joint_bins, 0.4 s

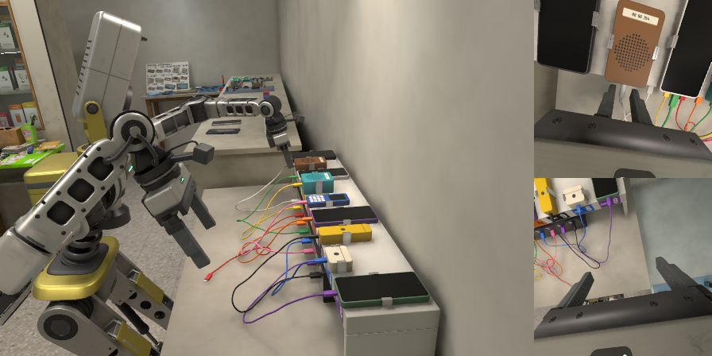R joints 98 95 -55 119 100 -106 29, 325 -418 285, 42 -1 -91, -5 -100 -1, 110. L joints 104 46 -98 82 91 -80 33, 567 272 157, 27 -1 -96, -5 -100 0, 26. Torso joints 332. Base. Camera 393 -988 610, 7 93 -37, 99 -10 -6

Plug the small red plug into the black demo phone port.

128 128 128 128 128 128 128 255 139 135 135 140 135 112 130 60 128 128 128 128
